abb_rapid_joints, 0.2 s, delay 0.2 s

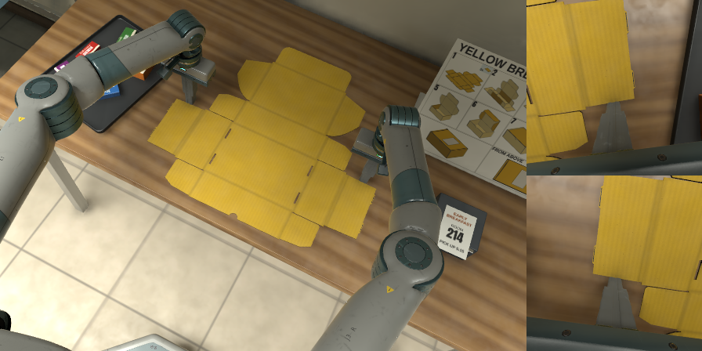R joints 85 20 -99 42 -85 79 -159, 807 -261 792, 0 0 -100, -1 100 0, 0. L joints 79 20 -81 44 79 -86 25, 803 249 792, 0 1 -100, -1 100 1, 0. Torso joints 644. Base. Camera 165 -174 1861, 43 12 -89, 43 -90 9
T_ROB_R: MoveAbsJ [84.9,19.9,-99.5,41.9,-85.0,78.6,-158.6], vmax, fine, tool0;
T_ROB_R: g_MoveTo 0.0;
T_ROB_L: MoveAbsJ [78.9,19.9,-81.0,44.4,78.5,-85.7,24.6], vmax, fine, tool0;
T_ROB_L: g_MoveTo 0.0;
Set_torso [643.9];
Set_base [0.0,0.0,0.0];

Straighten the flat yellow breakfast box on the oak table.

T_ROB_R: MoveAbsJ [85.7,26.3,-100.4,56.9,-86.6,77.4,-149.5], vmax, fine, tool0;
T_ROB_L: MoveAbsJ [77.7,25.9,-81.7,58.1,79.0,-86.5,31.8], vmax, fine, tool0;
Set_torso [644.8];
Set_base [-0.1,0.0,0.0];
